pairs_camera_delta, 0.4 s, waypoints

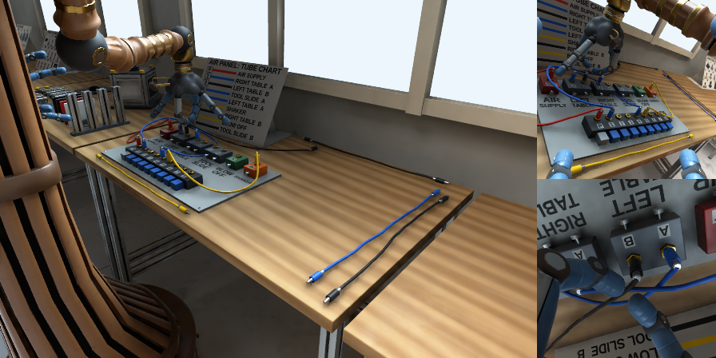R -285 -202 1357, 1 90 44, 28 -43 86, 12, tips 0 -16 163, 144 0 160, 0 16 163, -146 0 158. L -663 -279 1169, 98 -10 16, 4 -71 -70, 195, tips 0 110 179, 110 0 179, 0 -109 179, -109 0 179. Camera 505, 0 -90 -44

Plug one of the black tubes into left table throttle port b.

R: position x=-5 y=-1 z=+2 rotation rx=-0.2 ry=+0.2 rz=+0.1 grip=-12 thumb thumb_x=+0 thumb_y=+7 thumb_z=+0 index index_x=+2 index_y=+0 index_z=-2 middle middle_x=+0 middle_y=-7 middle_z=+0 ring ring_x=+0 ring_y=+0 ring_z=+0 | L: position x=+0 y=+0 z=+0 rotation rx=+0.0 ry=-0.4 rz=-0.2 thumb thumb_x=+0 thumb_y=+1 thumb_z=+0 index index_x=+0 index_y=+0 index_z=+1 middle middle_x=+0 middle_y=+0 middle_z=+0 ring ring_x=-1 ring_y=+0 ring_z=+0
